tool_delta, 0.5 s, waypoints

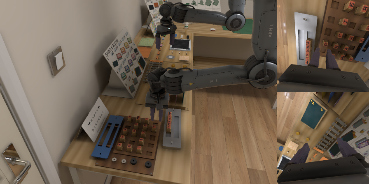R 150 526 1220, 0 100 0, -84 0 -55, 94. L 69 655 717, 0 100 0, -98 0 18, 24. Base. Camera 735, -1 58 81, 100 2 0

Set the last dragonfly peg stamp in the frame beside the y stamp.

R500500500 L474586510500500503500 B500500500
